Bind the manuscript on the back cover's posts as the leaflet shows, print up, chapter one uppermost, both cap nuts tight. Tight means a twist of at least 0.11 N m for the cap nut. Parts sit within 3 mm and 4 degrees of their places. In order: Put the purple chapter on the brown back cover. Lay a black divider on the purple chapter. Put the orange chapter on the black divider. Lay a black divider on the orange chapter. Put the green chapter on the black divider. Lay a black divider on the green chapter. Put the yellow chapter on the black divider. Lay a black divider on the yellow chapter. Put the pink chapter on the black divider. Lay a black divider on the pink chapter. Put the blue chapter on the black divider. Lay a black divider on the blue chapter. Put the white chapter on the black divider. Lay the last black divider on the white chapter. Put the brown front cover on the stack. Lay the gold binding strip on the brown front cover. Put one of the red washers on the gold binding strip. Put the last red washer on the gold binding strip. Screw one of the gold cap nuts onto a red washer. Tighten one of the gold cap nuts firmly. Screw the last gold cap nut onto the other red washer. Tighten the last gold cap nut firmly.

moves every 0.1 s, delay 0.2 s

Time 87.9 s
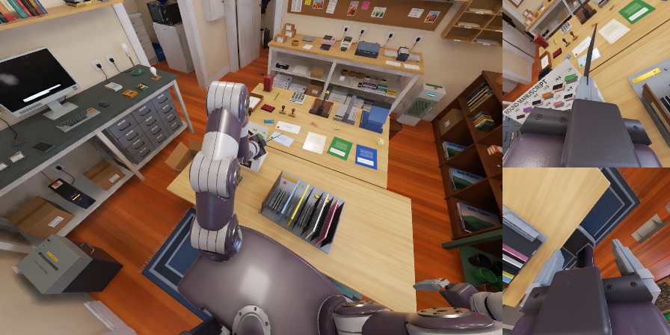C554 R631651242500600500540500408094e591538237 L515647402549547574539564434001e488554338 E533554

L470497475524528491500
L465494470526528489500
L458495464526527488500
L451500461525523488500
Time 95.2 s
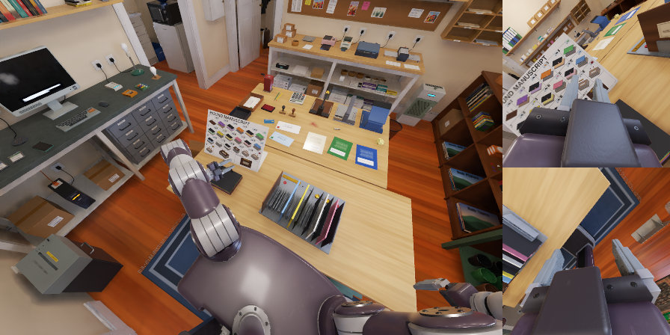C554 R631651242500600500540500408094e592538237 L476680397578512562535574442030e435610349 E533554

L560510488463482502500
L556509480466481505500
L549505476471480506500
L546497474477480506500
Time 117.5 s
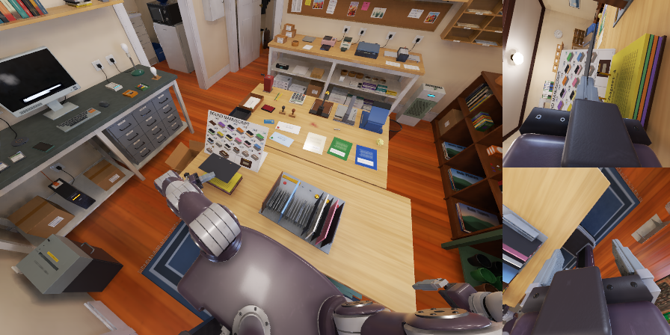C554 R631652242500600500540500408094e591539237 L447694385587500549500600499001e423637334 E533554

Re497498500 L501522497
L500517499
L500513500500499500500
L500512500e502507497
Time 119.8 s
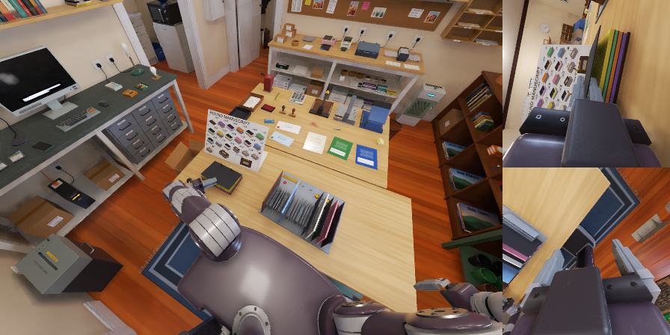C554 R631651242500600500540500408094e591538237 L448709384587510549494599489012e427649330 E533554

L488501481
L490500483500501500518
L494497490
L500493498499501499500
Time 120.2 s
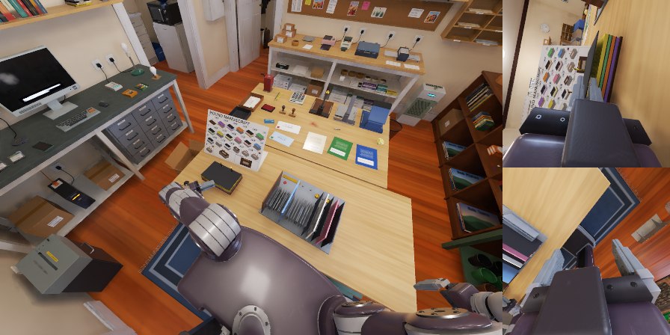C554 R631651242500600500540500408094e591538237 L445710379586510549494599489012e423648327 E533554

L510484503497502496500
L519474508495504493500
L531467515494504492500
L541465523493503493500
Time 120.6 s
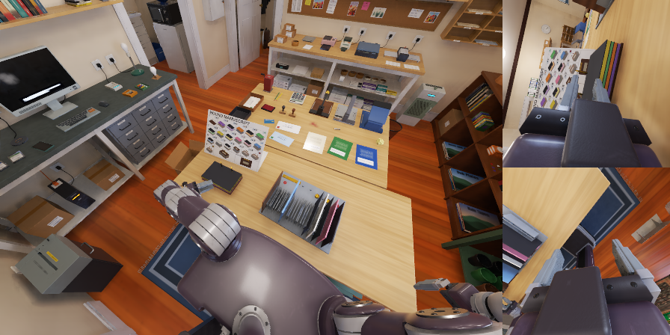C553 R631651242500600500540500408094e591538237 L444705377587509548497599487030e421643328 E533554

L545468530492500494500
L546472536492496495500
Re498498499 L545477539491491496500e529463534
L545481541488487496500
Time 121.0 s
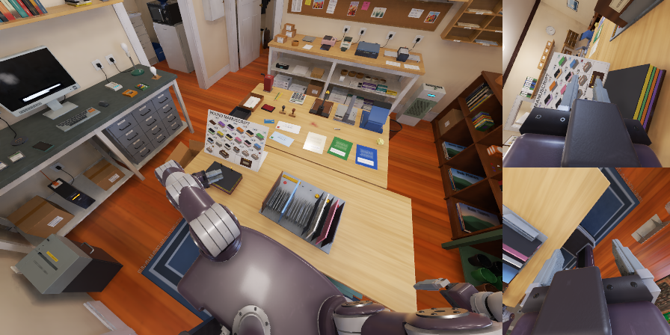C554 R631651242500600500540500408094e591538237 L458692385590505544506597478030e427627342 E533554

L548487539485484497500
L551492535483482499500
L555497527480480501500
L557502517478479503500
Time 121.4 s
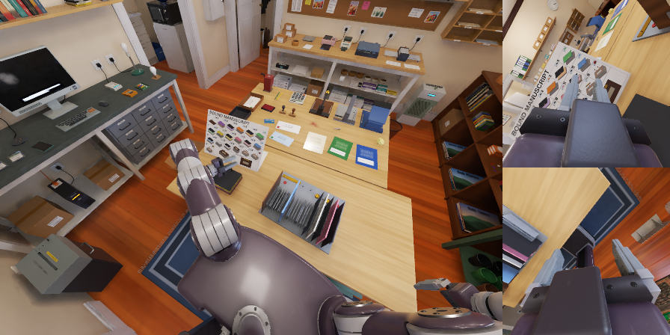C554 R631651242500600500540500408094e591538237 L480682405581509558518591462030e442612355 E533554

L555506505477478505500
L551507494477478506500
L547503484479477506500
L544499478482477506500
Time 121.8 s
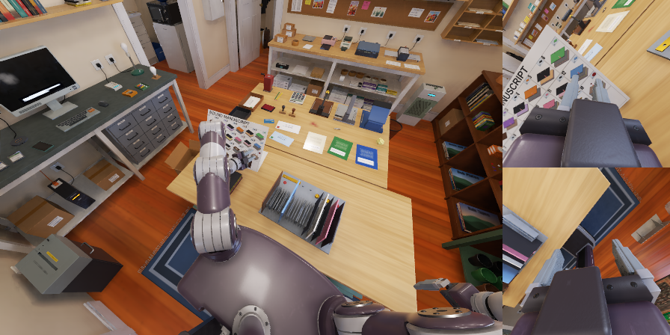C554 R631651242500600500540499408094e591538237 L504682413559532574530576443030e471597362 E533554

L544494473485477503500
L546489469487477500500
L546487464489479497500
L546487460490481494500
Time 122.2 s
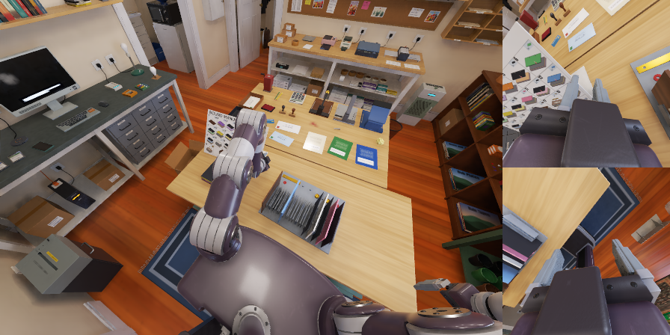C554 R631651242500600500540500408094e590538237 L524681406531556577547561436030e504582353 E533554

L546489457491483492500
L545492455491485490500
L543494451490487489500
L541496449489489489500
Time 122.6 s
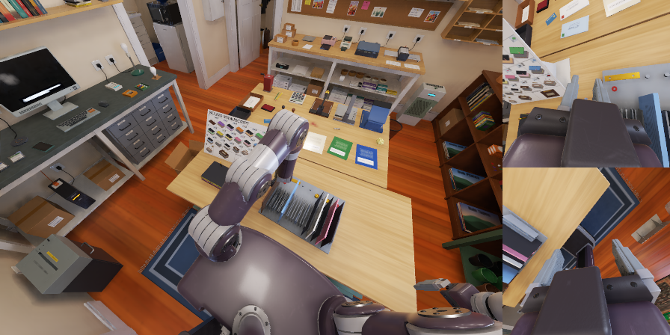C553 R631651242500600500540500408094e590538237 L544676389514566574568547445030e526572334 E533554

L538498447489490490500
L535499443488491490500
L532500441488492490500
L530500441489494491500
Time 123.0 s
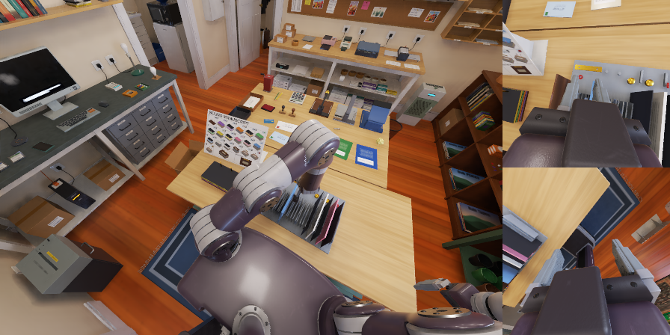C553 R631651242500600500540500408094e590538237 L563673367513574566584528453030e536566317 E533554

L528500440489497492500
L526499438490500493500
L523499437492504495500
L519499438493507496500
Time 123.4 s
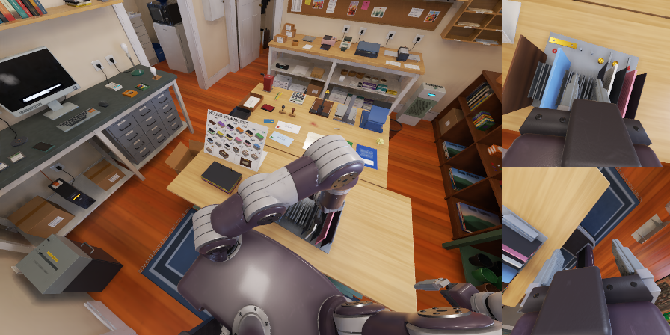C553 R631651242500600500540500408094e590538237 L575673345516581556590511458030e541563301 E533554

L513501446495508498500
L507505458497508500500
L502507474498506501500
L499507488
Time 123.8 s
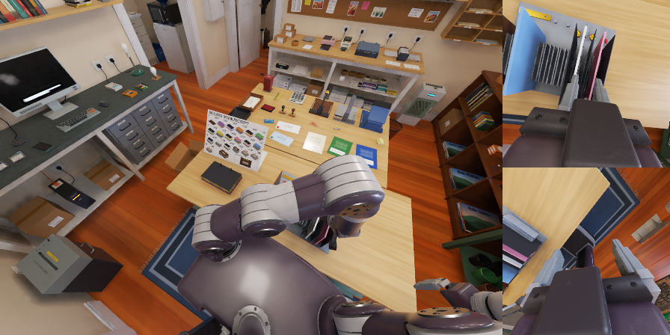C553 R631651242500600500540500408094e590538238 L586672316526585545587500450030e541561287 E533554

L498505496
L498503499
hold
hold
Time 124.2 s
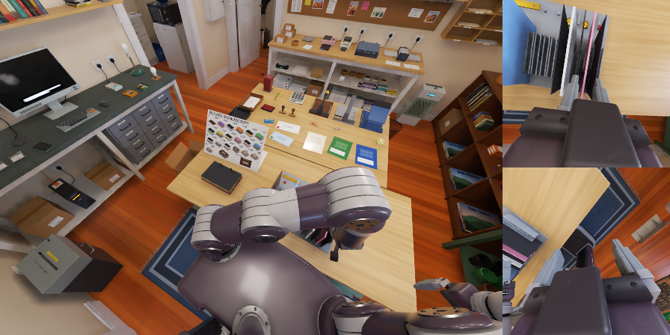C553 R631651243500600500540500408094e590538238 L587674309527586543584500446030e542562283 E533554

hold
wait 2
L497501501
hold
hold
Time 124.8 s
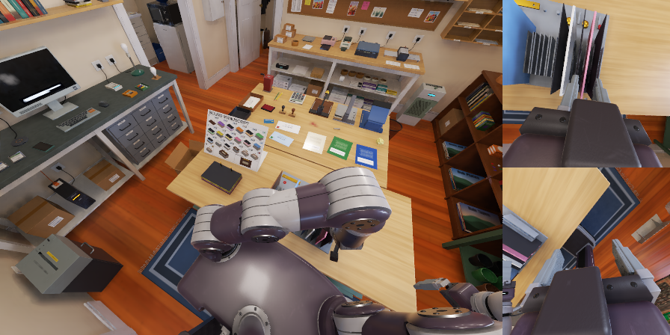C553 R631651242500600500540500408094e590538237 L587674309527586542584500446030e542562283 E533554

hold
L508518515500500500487
L518534530
L520537533
L517533528
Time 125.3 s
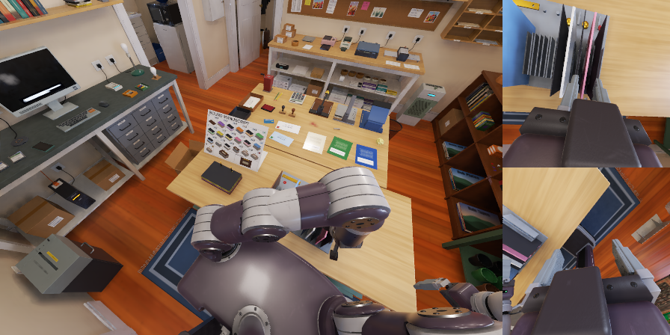C553 R631651243500600500540500408094e590538238 L588677312527586542584500446021e545565286 E533554

L509522516
L503510506500501499483
L500503501
hold
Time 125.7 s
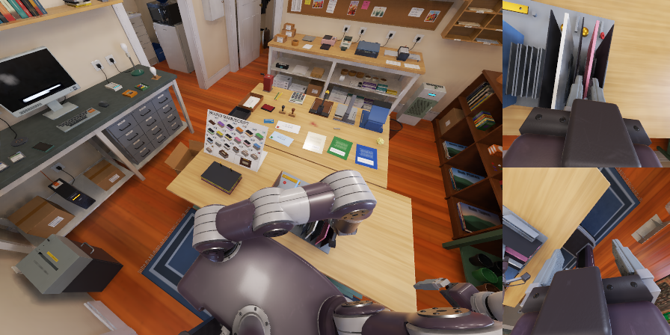C554 R630651242500600500540500408094e589538237 L595690322526587542584501446017e550579293 E533554

hold
hold
hold
hold
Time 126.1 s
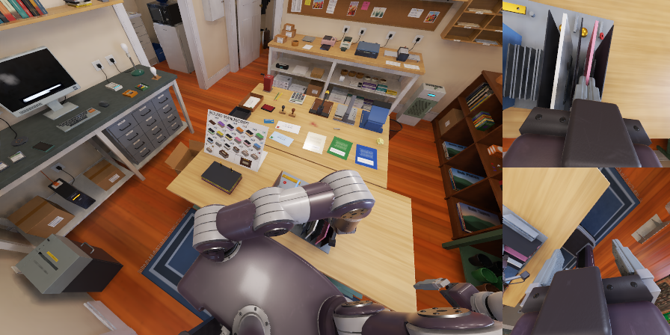C553 R631651242500600500540500408094e590538237 L596691324527587542584500445004e551580294 E533554

L499488500
L499472500
L498454500
L498440500500499500500
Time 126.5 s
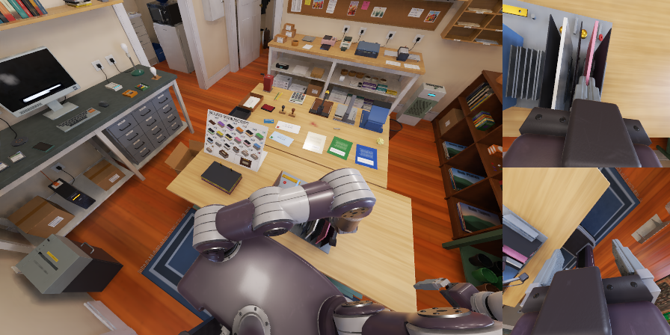C553 R631651242500600500540500408094e590538237 L596689324527587542584500445004e550578294 E533554

L498435499
L498436501
L501442514502498496500
L502449530504495493500
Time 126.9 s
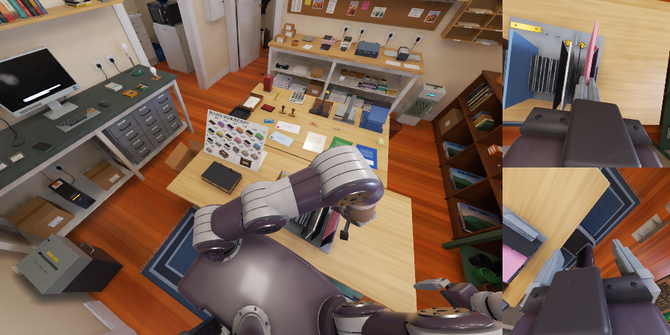C553 R631651242500600500540500408094e590538237 L596661324527587542584500446004e540560292 E533554

L493463546505493495500
L482477557507492499500
L473485560509493502500
L466489558510494504500
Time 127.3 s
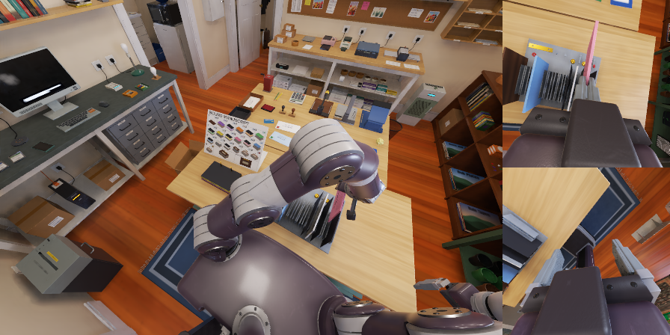C553 R631651243500600500540500408094e590538237 L594642339529582549588497452004e529548296 E533554

L461491556512496507500
L458492554513497509500
L456491552513498510500
L454490551514499512500
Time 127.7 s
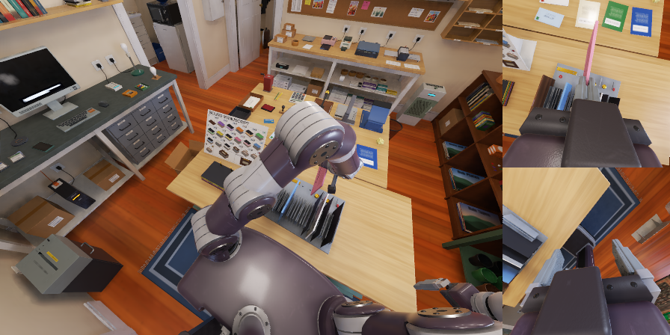C554 R631651242500600500540500408094e590538237 L581637361521576561591509459004e524547304 E533554

L452490549514499513500
L449490547514500514500
L447490544513500514500
L446490541513501515500
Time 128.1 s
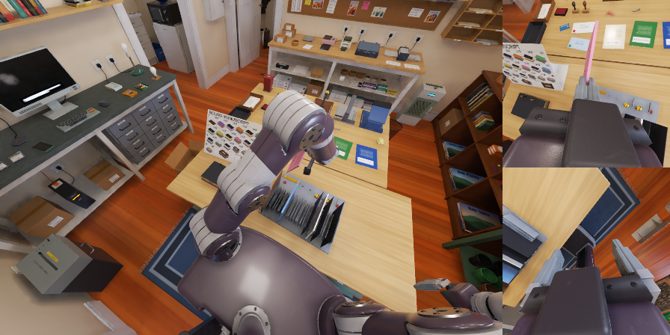C553 R631651242500600500540500408094e590538237 L559632387505564577587535465004e519546312 E533554

L445490539513502516500
L443491538512503517500
L442493535512504518500
L441495533512506519500
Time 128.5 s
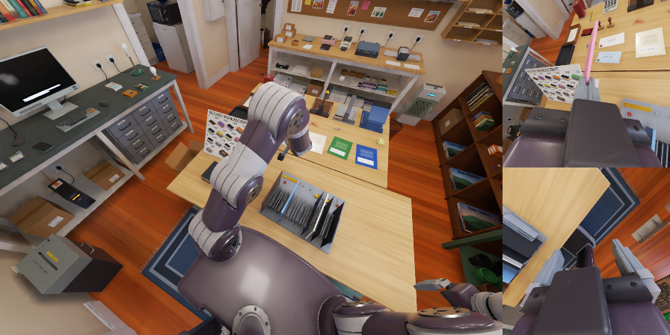C554 R631651242500600500540500408094e590538237 L536628405495548587575560471004e513547320 E533554

L441499531511508519500
L441503529511511519500
L445509525510514517500
L448515521509517516500
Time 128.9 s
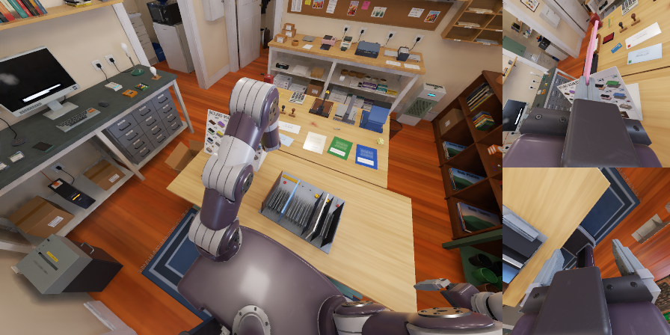C554 R631651242500600500540500408094e590538237 L510626419494531595551583476004e502549331 E533554

Re496498500 L454519515509519512500e451521532
L459522508510521508500
L461524501510522505500
L462524493510523503500
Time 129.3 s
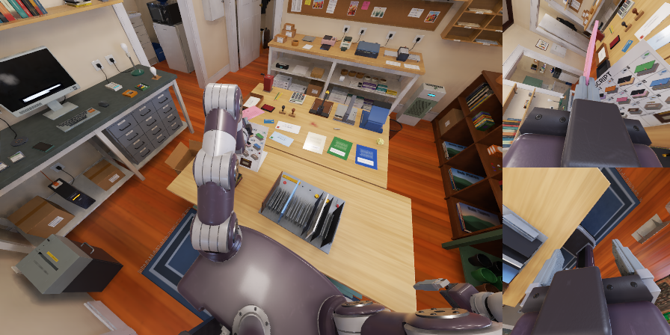C554 R631652242500600500540500408094e590539237 L489633428515518597525594478004e483558345 E533554

L462525482510525501500
L461527472510525500500
L462529462509524499500
L465532454508523499500
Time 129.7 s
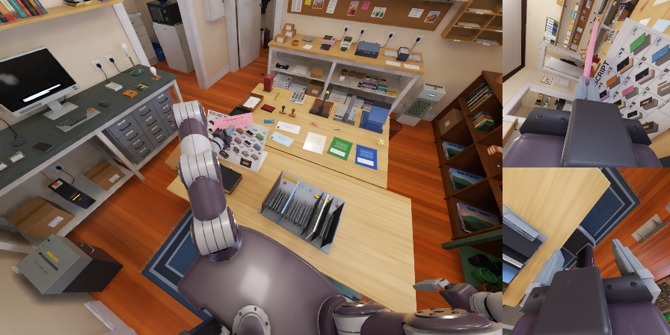C554 R631652242500600500540500408094e591539236 L473644423549505587515598486004e456575352 E533554

L469534451506521499500
L472536450504520499500
L473539453503516500500
L473543458503512501500
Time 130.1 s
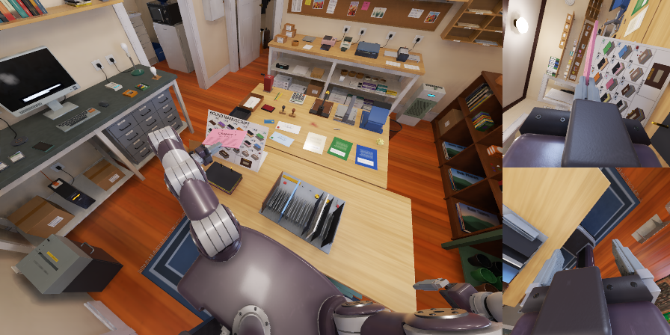C554 R631651242500600500540500408094e591539237 L459658404575497566512599492004e433595347 E533554

L475550465503508503500
L480555474504505505500
L491551485504503505500
L500542495504503505500
